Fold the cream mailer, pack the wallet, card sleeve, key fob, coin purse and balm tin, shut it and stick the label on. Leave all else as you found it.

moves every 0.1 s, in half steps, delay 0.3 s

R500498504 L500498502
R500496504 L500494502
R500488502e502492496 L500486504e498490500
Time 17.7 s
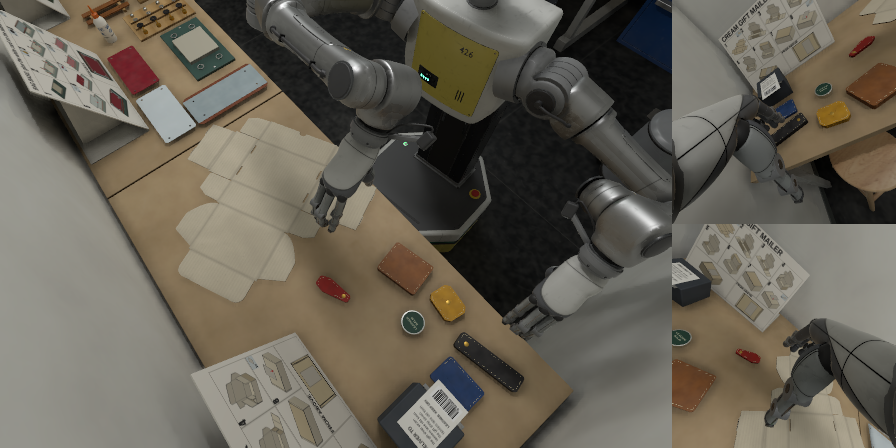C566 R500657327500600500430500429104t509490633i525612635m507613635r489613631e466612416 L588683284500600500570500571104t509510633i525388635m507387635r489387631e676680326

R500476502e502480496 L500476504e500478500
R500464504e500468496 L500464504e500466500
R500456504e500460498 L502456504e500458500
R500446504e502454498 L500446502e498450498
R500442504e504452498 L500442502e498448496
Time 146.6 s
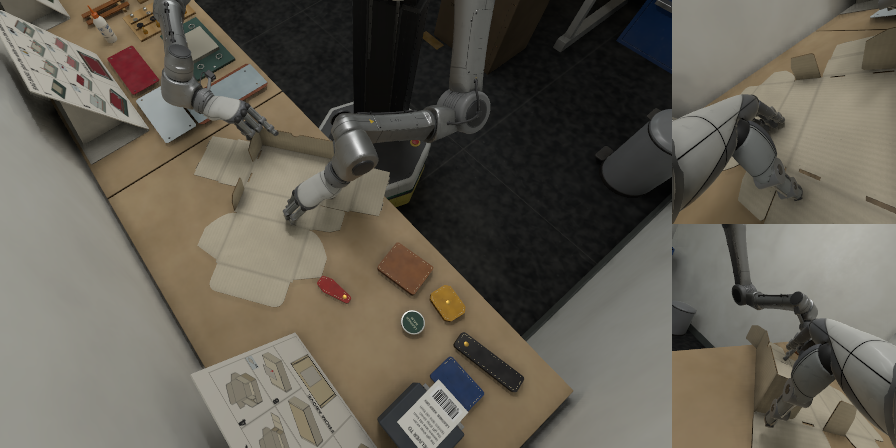C566 R443695407551582476572444459073t509490633i516611635m506547580r489543571e378654511 L474710355490599512588503548104t509508633i525388635m506387635r489387631e572684405

R522482465496506500500 Lm500507503
R498486468498502500500
R492490470
R493494478
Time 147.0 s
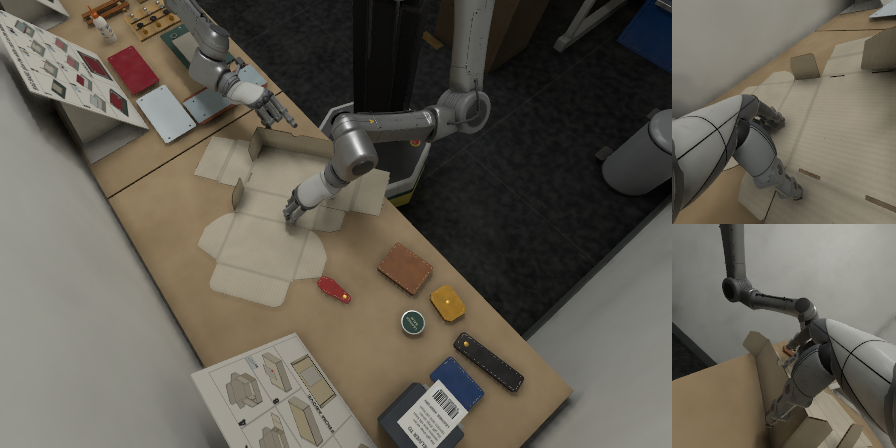C566 R455692406547581465568441455073t509490633i516611635m506547580r489543571e377653510 L474710355490599512588503547104t509508633i525388635m506387635r489387631e572684405

R497496488
hold
R500500496
R500500496t500501500
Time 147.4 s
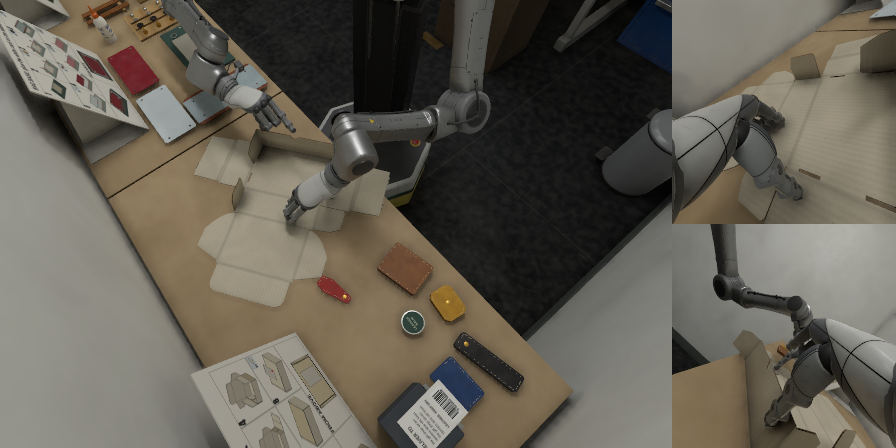C566 R454691401547581465567441455074t509489633i516611635m506547580r489543571e378653507 L474710355490599512588504548104t509508633i525388635m506387635r489387631e572684405

hold
R502500502t500502501
R503502510
R507506516
R509508520 Lm500507502
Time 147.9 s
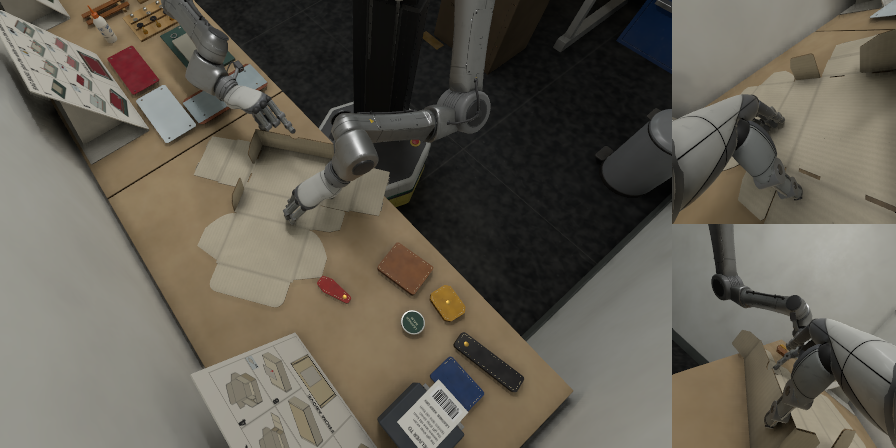C566 R454691401547581464567441455074t509489632i516611635m506547580r489543571e378653507 L474709355490599512588503548104t509507633i525388635m506387635r489387631e572684405

R507506516t500499500
hold
hold
R500500498
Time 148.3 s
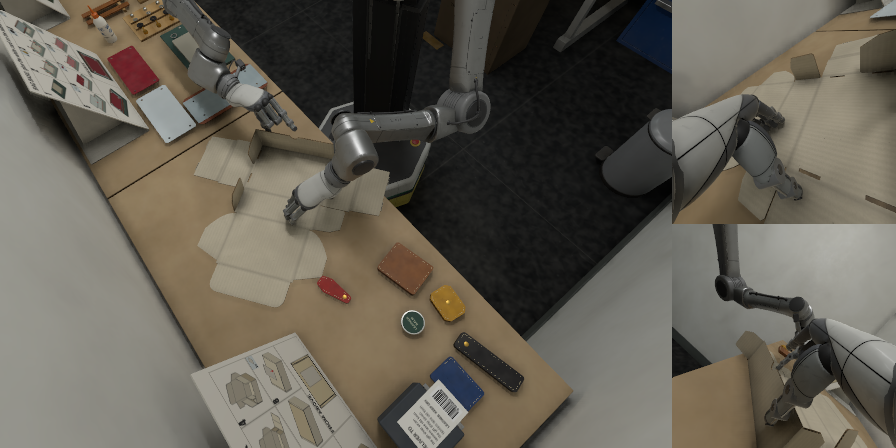C566 R455692404547581464567441455072t509491633i516611635m506547580r489543571e378654510 L474710355490599512588504548104t509507633i525388635m506387635r489387631e572684405

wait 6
Lm501507502
hold
R492498506t500502501i500498501e496492504 L506520506
R461496522t501506501i500494501e491484530 L506496506
R428494532t501508501i500491501 L505478512506500496500
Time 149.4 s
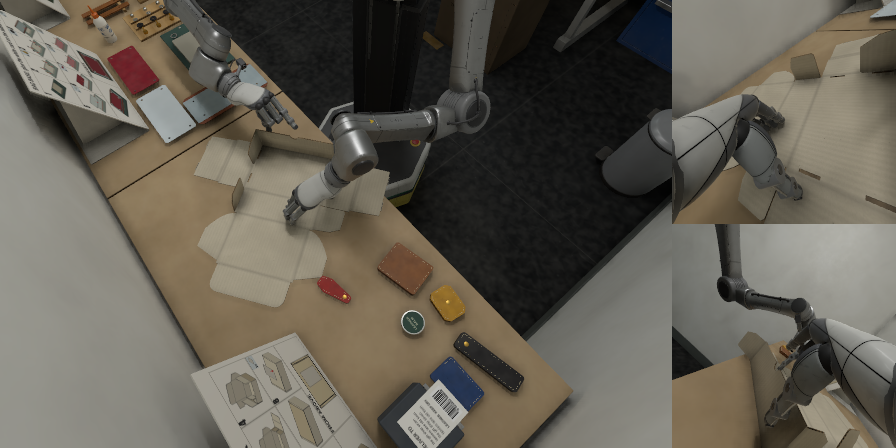C566 R455692405547581464567441455073t509490633i516611635m506547580r489543571e378654510 L474710355490599512588503548104t509508633i525388635m507387635r489387631e572684405

R411498524t502509500i500490500 L508474530504492496500t500502500m500508502
R410502505502498504500t502510500i500491499 L516482547500486496500t499504500m499498499
R413512484507494510500t502509499i500491496 L519496555498484496500m499494498
R415518470513490519500t502509495i500491492 L517500553498482498500
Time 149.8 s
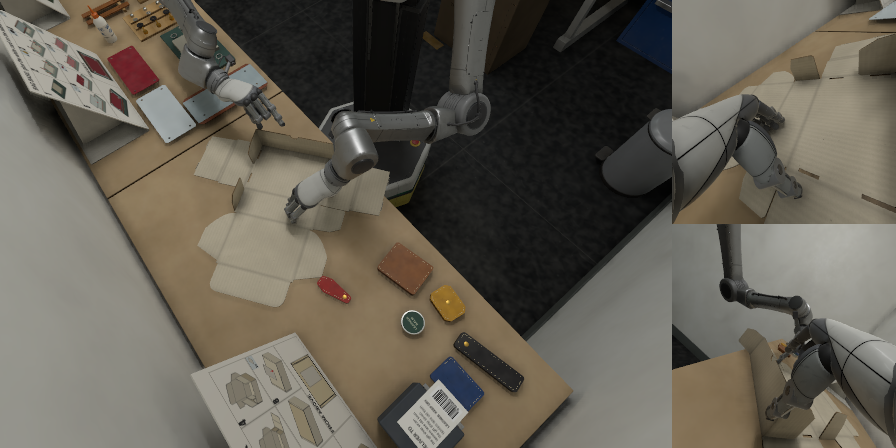C566 R442691409547581464567441455058t510499634i516600636m506547580r489543571e376651518 L474707358491599514587501550100t509507633i525388635m507394637r489387631e573684405

R416524464517490523500t502509492i499491490e487474435 L515500551498482498500
R414524464517492523500t503509490i500496495e489472433 L516504545498484498500m500499500
R414522466515492523500t501504495i500496496e493476432 L511516529
R418524468515490523500t501503497i501496498e498480430 L505528512
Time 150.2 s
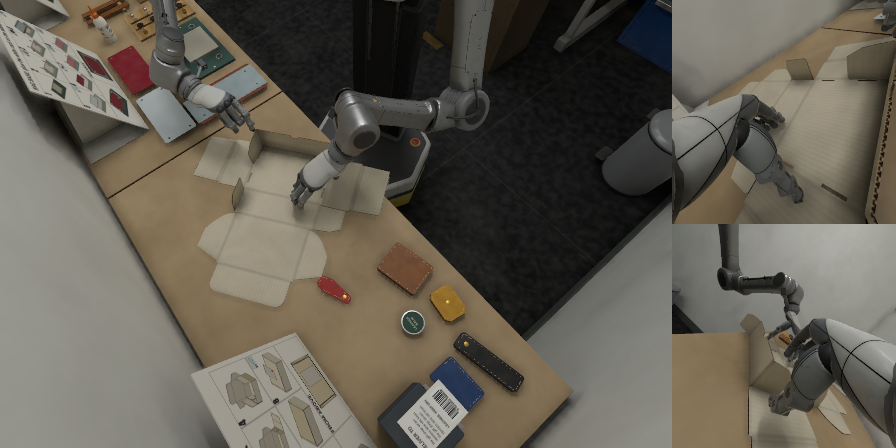C566 R424695404540588473575452455038t513512629i516586627m506547580r489543571e375648511 L478706368491599511580501561104t509510633i525388635m506388635r489387631e575690414

R419532472515490523500t500502498i500497498 L502534502
R429540476515492523500t501503499 L502532500
R451542486513494519500t499499503i500498500 L504530502
R472538495509496514500t500502502i501495499m500500498r500500499
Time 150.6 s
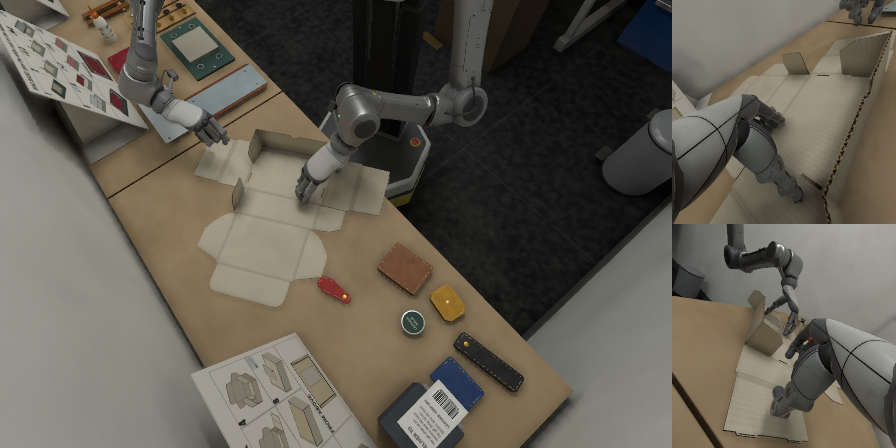C566 R406701398528595484584468456030t514518623i517581624m506547580r489543571e374644498 L478709372490599509577502564104t509510633i525388635m507388635r489387631e576692419

R490524498t500501499i500501500m500499500r500500501 L502526502506500496500m500499502
Rt500501498m500500501r500500501 L504526502
R502500498t500501498m500500501 L504526502m499498502
Lm499497503
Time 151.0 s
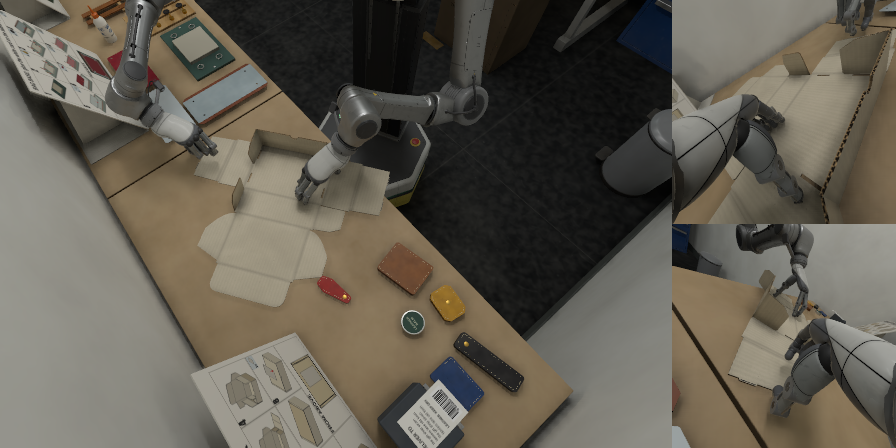C566 R398709396519598491588479458027t514520624i517578623m506547579r489543571e376644491 L478710372489599508577503564104t509511633i525388635m507389634r489387631e577693420

R502504500r500500499
R506516498500498500500
R508524496 Lt500499500m499496502
R510518495
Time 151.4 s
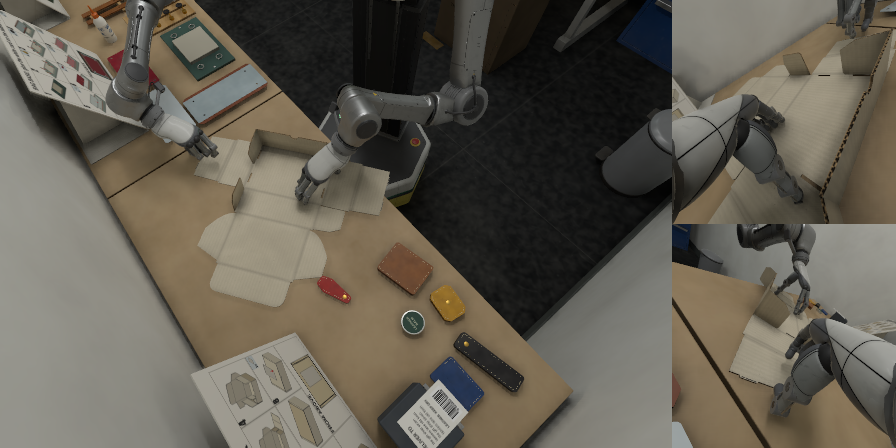C566 R398709396519598491588479457028t515520622i517582623m506547580r489543572e376645491 L478710372489599507577504564104t509511633i525388635m507389635r489387631e577693420

R510506495 Lt500498501
R512502495
R512502495t500500501 Lm498495501
R510504497
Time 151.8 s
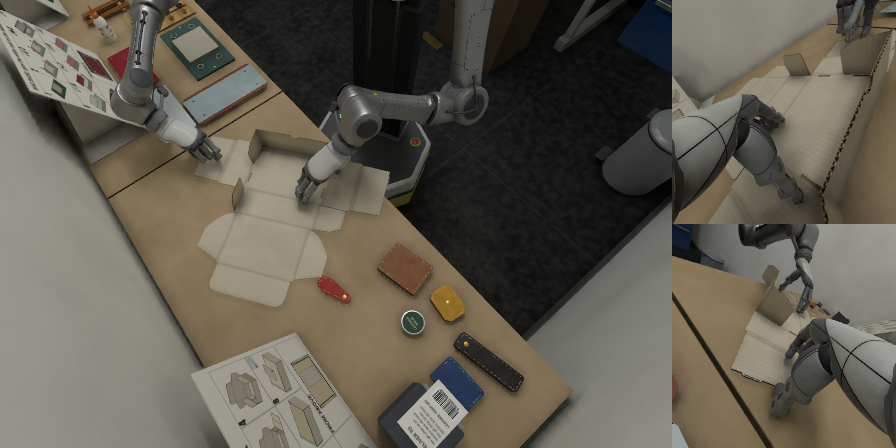C566 R400712396519598491588479458028t515520622i517582623m506547580r489543571e377646490 L478710372488599507577504564104t509511633i525388635m507389635r489387631e577693420

R508502496t500503501
R506498498498500494500 Lm499494501
R504494498495500490500t501505501 Lt500498500
R504492498495500488500t501506500 Lt500497500
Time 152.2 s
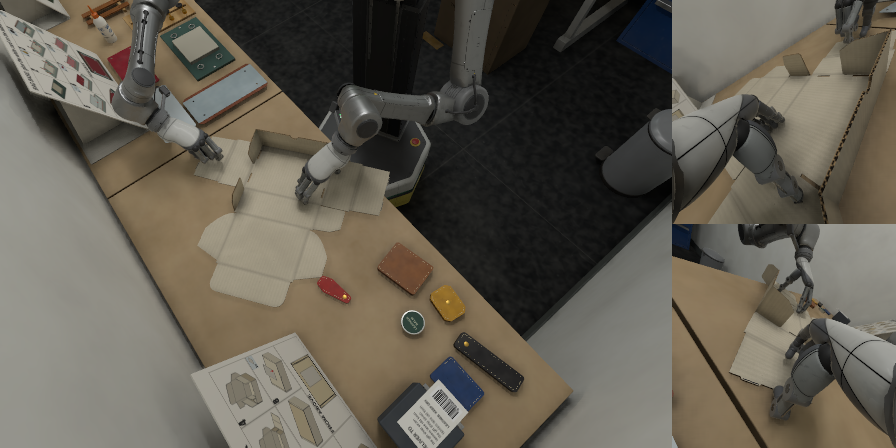C566 R400712396518598491588480458031t514517622i517582623m506547580r489543571e377646490 L478710372488599507577504564104t509511633i525388635m506388635r489387631e577693420

R504488498493500486500t501507500
R504482498491500480500t501508499 Lm499493501
R506478498489500475500 Lt501495501
R508476498487500475500t502510498e506512500 Lm498493501
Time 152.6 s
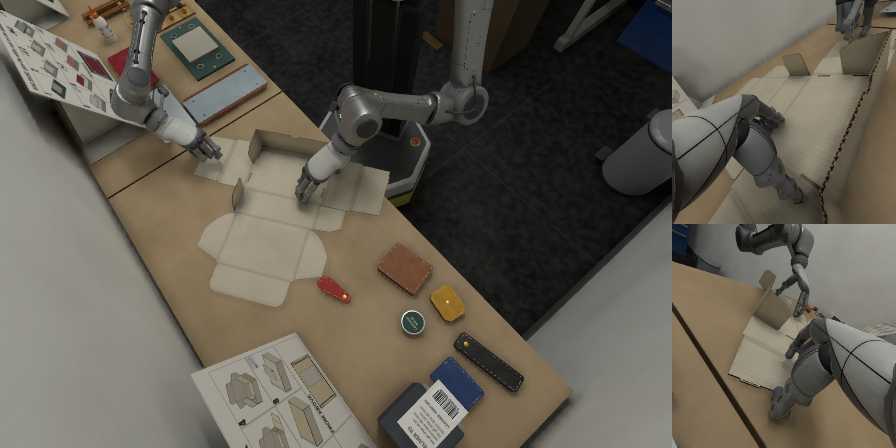C566 R401710396525596488587472459032t514516623i517582623m506547580r489543571e377648491 L478710372489599507577504564104t509511632i525388635m507388635r489387631e577693420

R510474497489498477500t502512498 Lt501494501
R514472495493498482500 Lt501495501
R520472493495500486500t503515498
R524472493497500490500 Lm499493500
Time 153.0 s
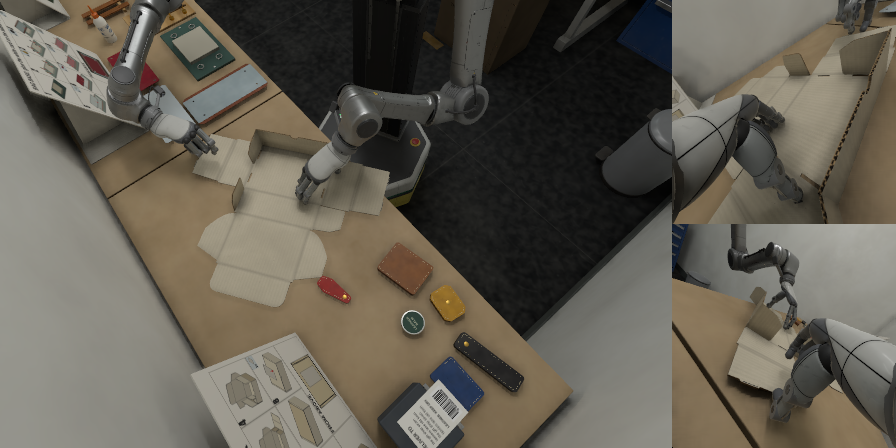C566 R401705396540590480581456462034t514514623i517582623m506547580r489543571e378650492 L478710372489599507577504564104t509510632i525388635m506388636r489387631e577692420

R526474491496500492500t503517498
R531478490496500492500t503517498
R532484492
R524494493498500494500t501509501
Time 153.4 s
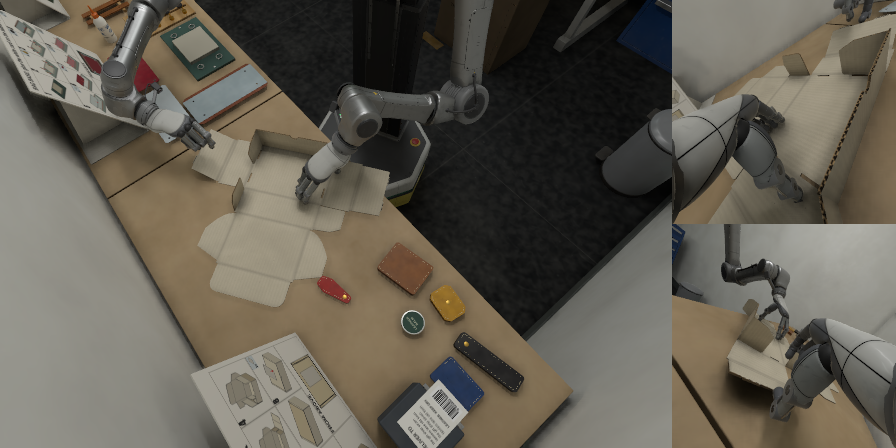C566 R403698395545587478578450463030t514518621i517582623m506547580r489543571e378649493 L479710372489599507577504564104t509510632i525388635m506388635r489387631e577692420

Rt500502502
Rt499497503
R496512502t499493503
R470528508502500502500t498491503
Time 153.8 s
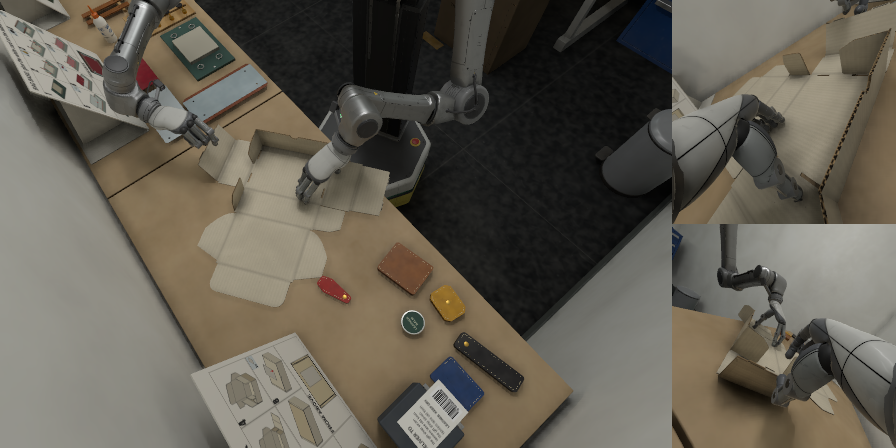C566 R407695394547585477577448464015t517533619i517582623m506547580r489543571e378650494 L479710372489599508577504564104t509509633i525388635m507387635r489387631e577692420

R449550513506500508500t498490503
R457568512509500516500t498491503e503500486 Lm498494501
R478566505511500521500t499494502e501498486
R492540502t500498500
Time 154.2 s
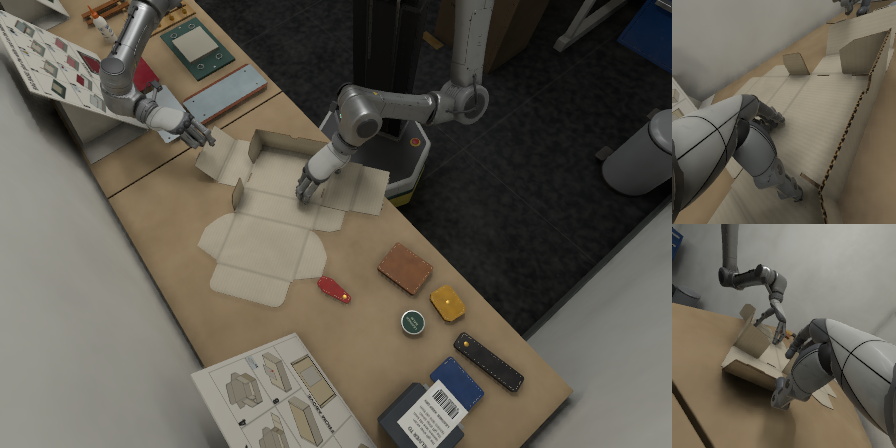C566 R400700396545587478578450463024t515524622i517582623m506547580r489543571e378650493 L479710372489599507577504564104t509509633i525388635m507387635r489387631e577692420

R498514500
R500500498500500502500
hold
R504502498
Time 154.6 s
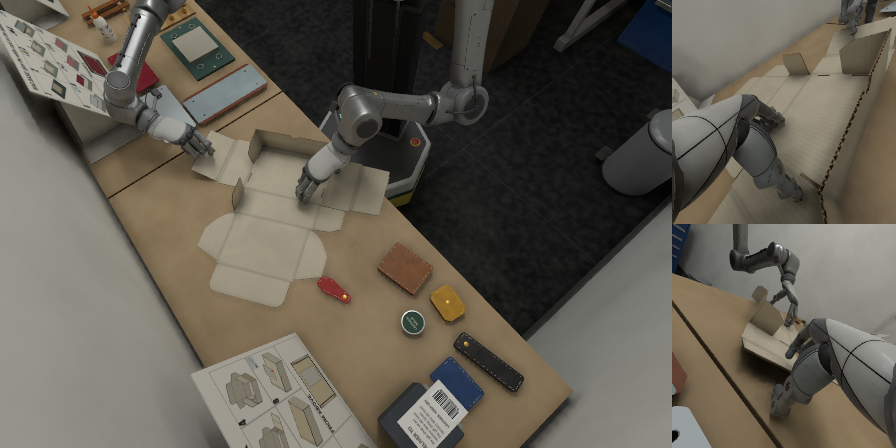C566 R397709397537591482582459461028t515520623i517582623m506547580r489543571e379650491 L479710372489599507577504564104t509509633i525388635m507387635r489387631e577693420

R514506495
R526510491
R537506488
R537492488498504498500
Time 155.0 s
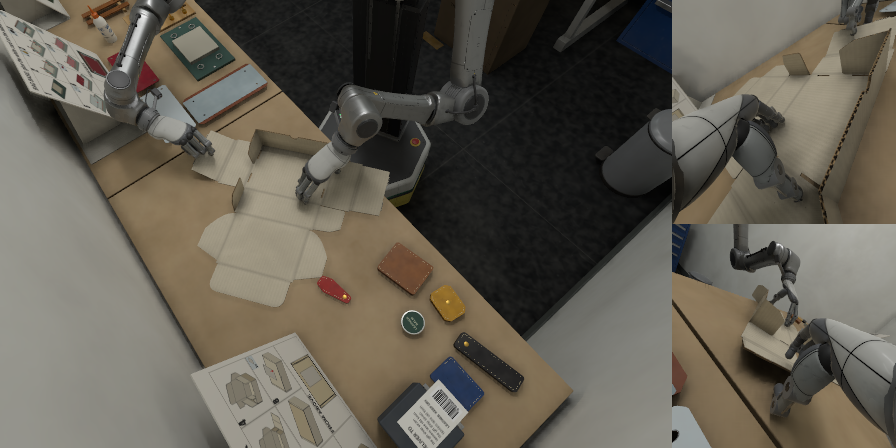C566 R398709396537591482583459461028t515520623i517582623m506547580r489543571e379650491 L479710372489599507577504564104t509509633i525388635m507387635r489387631e577693420

R529464489495512488500
R520436491491518482500e488494537
R527422489493512486500e484482531
R539420486e485474519 Lm498494501
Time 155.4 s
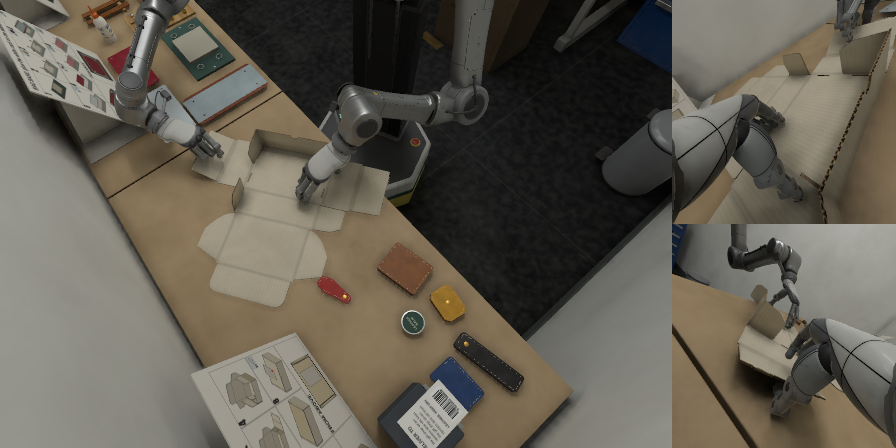C566 R405707394539590480580456459028t515520622i517582623m506547580r489543571e379652493 L479710372489599507577504564104t509509633i525388635m507387635r489387631e577693420

R553422483e486472503
R563430481e488472497
R571442480t500502499
R575450476
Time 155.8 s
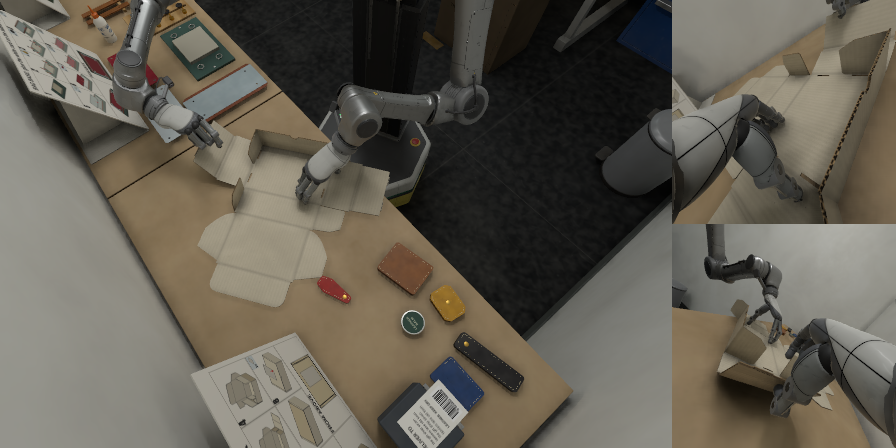C566 R412691392543587475575450456029t514519623i517582623m506547580r489543571e376647497 L479710372489599507577504564104t509509633i525388635m506387635r489387631e577693420

R579460474
R583470474
R585486474e506496468
R585498474t500502500
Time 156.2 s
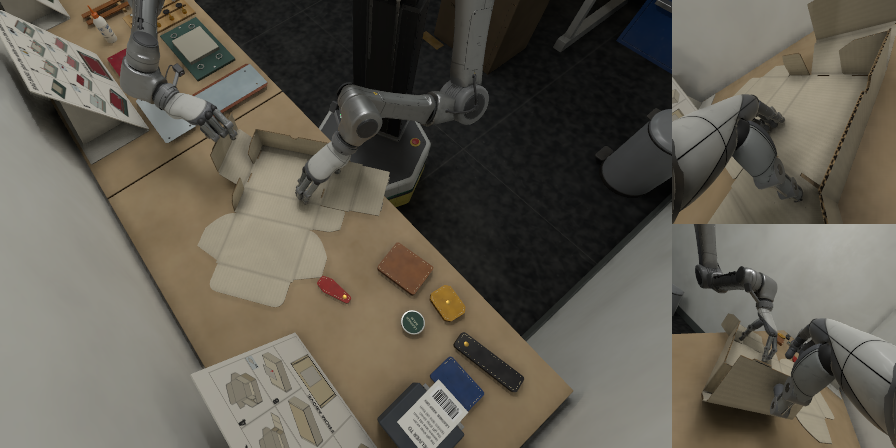C566 R425681388543587475575451456029t515519622i517582623m506547580r489543571e375644495 L479710372489599507577504564104t509509633i525388635m506387635r489387631e577692420

R579514476
R569526479498502500500
R553538485
R535546490 Lm498497500
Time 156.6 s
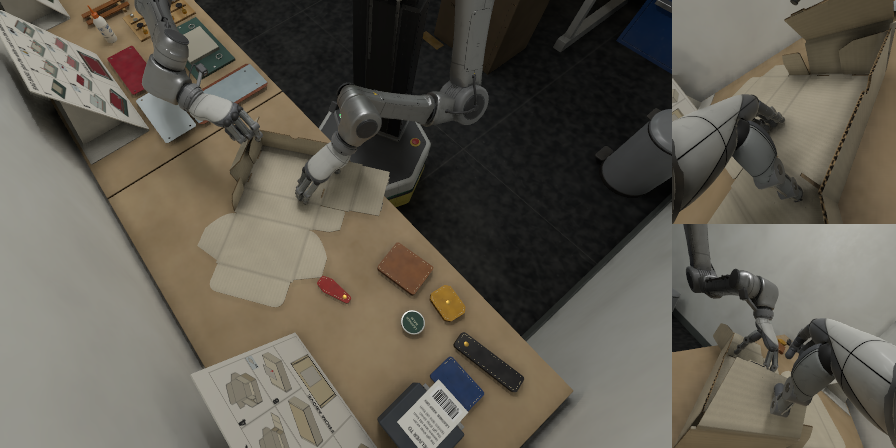C566 R444679383543587475575450456027t515521622i517582623m506547580r489543571e377644486 L479710372489599508577503564104t509509633i525388635m506385635r489387631e577692420

R522554493
R512556495t500500501e516528495
R498554500t500499501 Lm498498501
R490546501 Lm498499501
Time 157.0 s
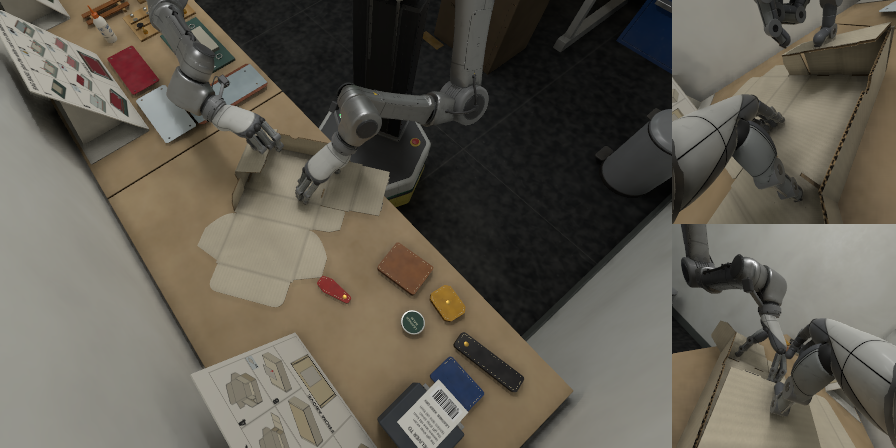C566 R452688381543587475575450456027t515521622i517582623m506547580r489543571e381650483 L479710372489599508577503564104t509509633i525388635m506385635r489387631e577692420

R492528502
Rt500497500 Lm498500502
hold
Rt499496500 Lm498501502
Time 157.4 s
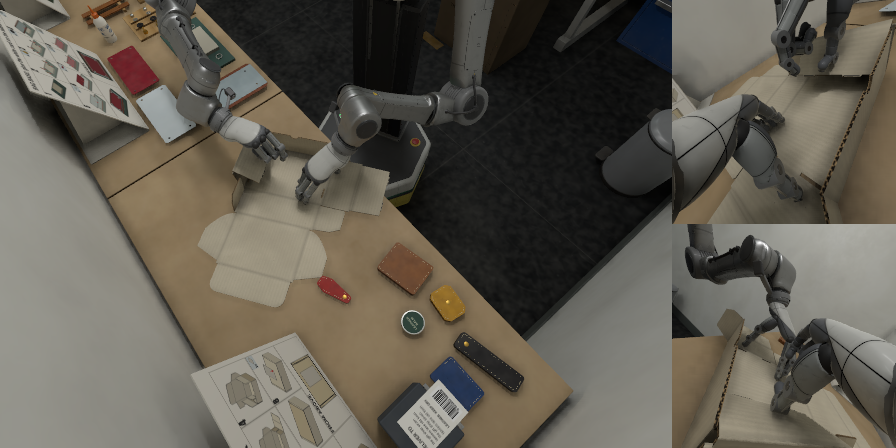C566 R452696381543587474575450456025t515523623i517582623m506547580r489543571e383654483 L479710372490599508577503564104t509509633i525388635m506385635r489387631e576692419

R500494500
R500466498t499495500
R498438498 L502518500m499502502
R494426500 L502492500
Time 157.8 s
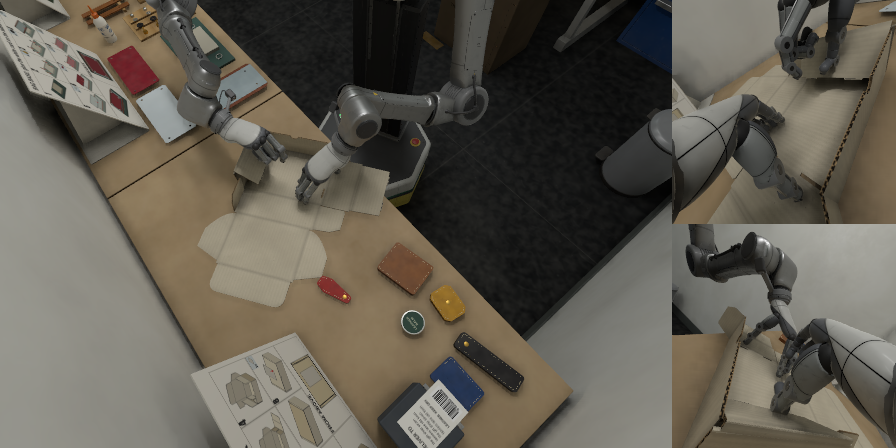C566 R452696381543587474575450456026t515522622i517582623m506547580r489543571e383654484 L478710372489599508577503564104t509509633i525388635m506385635r489387631e576693419

R492426502e478456499 L504468496504504496500m499503502
R486424505t500500499 L509458482500516500500t500501500
R488432509500498504500t500501499 L513460471496530504500t499504500m501501499
R498466506503498514500t500502500 L518466463492536506500
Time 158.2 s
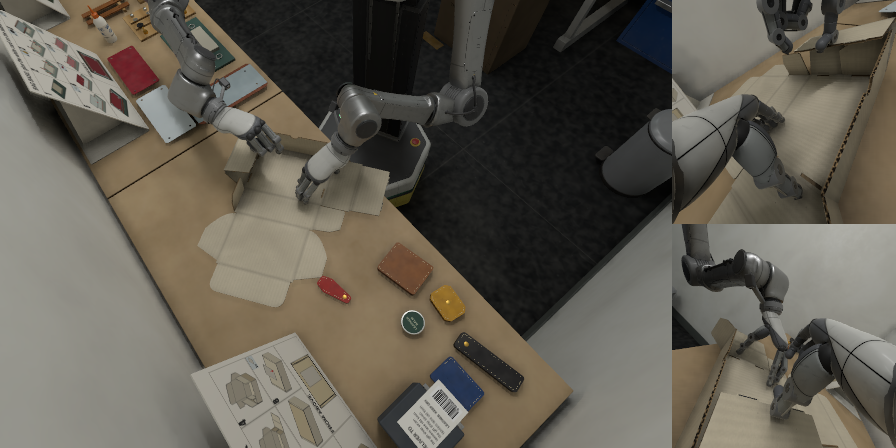C566 R451683380543587474575450456031t514517622i517582623m506547580r489543571e379646484 L479708372491599509578501563102t509506633i525388635m505387637r489387631e576692418

R506496496507498526500 L518470461492536508500m501499499
R510512493506498532500t500502500 L520474459492536508500
R510512495506498534500t500501500 L520476457492536506500
R510512497506498534500 L520478457492536506500
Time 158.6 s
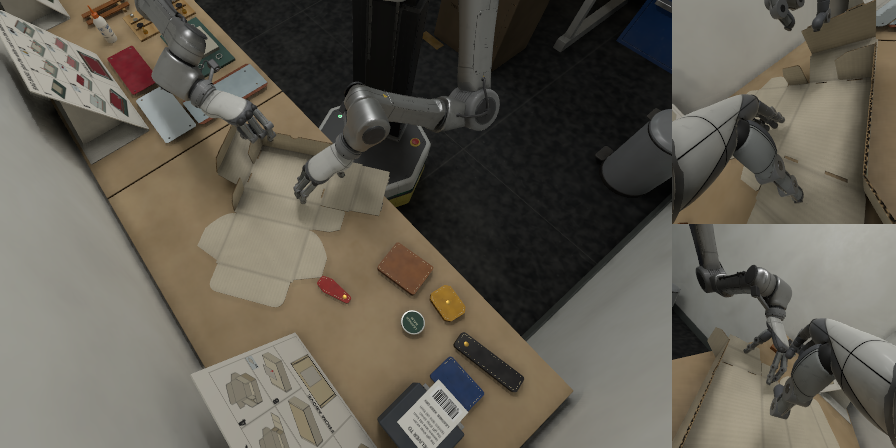C566 R449675381537590476578456456029t514519622i517582623m506547580r489543571e376639483 L481701366490599507588506547104t509510633i525388635m506388636r489387631e580687410

R510510497506496534500 L520478457492536508500
R510512495506496534500 L520482455494536508500
R508512494504498532500e514476457 L520486453492536508500
R506510496503498526500 L520488453492536508500
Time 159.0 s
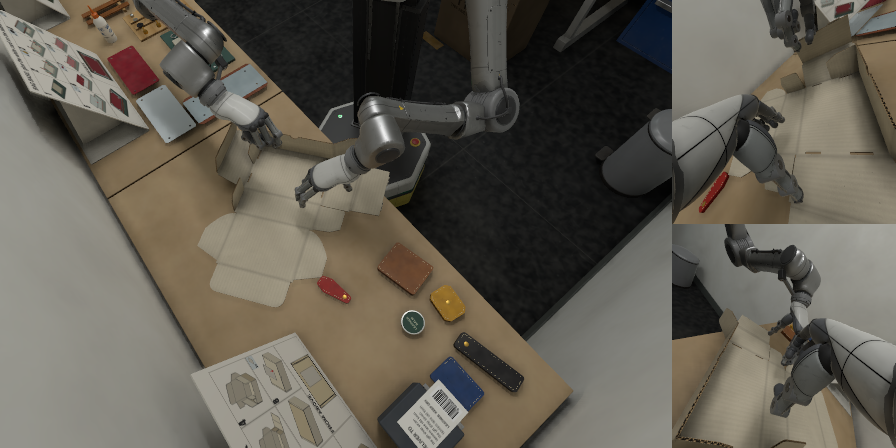C566 R450679380512597481588481456028t515520622i517582623m506547580r489543571e377631474 L485696356487599504597512519104t509510633i525388635m507387636r489387631e588676398

R504506500503498518500 L520490461494530506500
R502502502501500510500 L511492479496518504500
hold
L500498502
